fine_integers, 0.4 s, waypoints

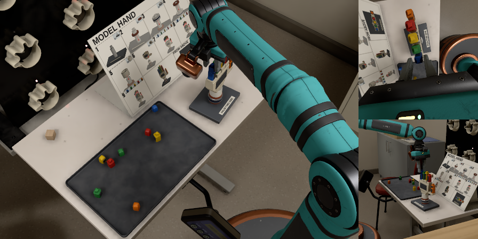R 437 -372 225, -3 -17 -98, -99 13 0, 28. Camera 155 405 1089, 26 -52 -81, -90 -44 -1
43710,-37200,22473,19811,-22584,1686,2817

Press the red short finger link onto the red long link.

43688,-37145,24109,19915,-22507,1677,2814
